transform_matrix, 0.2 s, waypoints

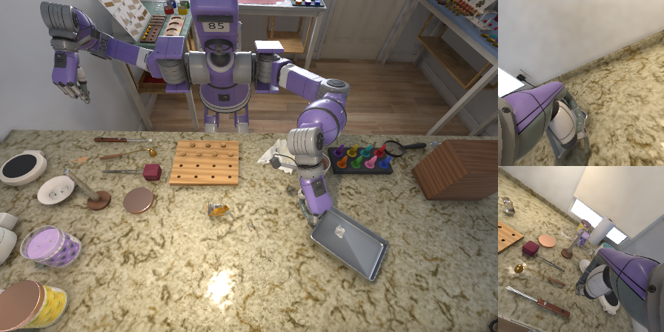R 301 -433 208, 0 0 -100, 99 -12 0, 0, tips 13 42 124, 17 51 125, 6 45 63, -10 43 56. L 681 242 102, 0 0 -100, -92 -40 0, 0, tips 18 -40 106, 19 -51 107, 7 -45 62, -10 -43 56. Base. Camera 926 45 694, -57 6 -82, 5 100 4
right matrix: 0.121 0.993 0.001 0.301 0.993 -0.121 0.000 -0.433 0.000 0.001 -1.000 0.208; gripper: 0.000; thumb: 0.013 0.042 0.124; index: 0.017 0.051 0.125; middle: 0.006 0.045 0.063; ring: -0.010 0.043 0.056
left matrix: 0.396 -0.918 0.001 0.681 -0.918 -0.396 -0.003 0.242 0.003 0.001 -1.000 0.102; gripper: 0.000; thumb: 0.018 -0.040 0.106; index: 0.019 -0.051 0.107; middle: 0.007 -0.045 0.062; ring: -0.010 -0.043 0.056
base: 0.000 0.000 0.000

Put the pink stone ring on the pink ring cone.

right matrix: 0.113 0.994 0.004 0.301 0.994 -0.113 0.005 -0.432 0.006 0.003 -1.000 0.208; thumb: 0.016 0.056 0.120; index: 0.019 0.038 0.121; middle: 0.007 0.044 0.063; ring: -0.010 0.042 0.057
left matrix: 0.518 -0.855 0.001 0.679 -0.855 -0.518 -0.004 0.209 0.004 0.001 -1.000 0.116; gripper: 0.012; thumb: 0.017 -0.026 0.107; index: 0.017 -0.067 0.108; middle: 0.006 -0.044 0.071; ring: -0.010 -0.041 0.062
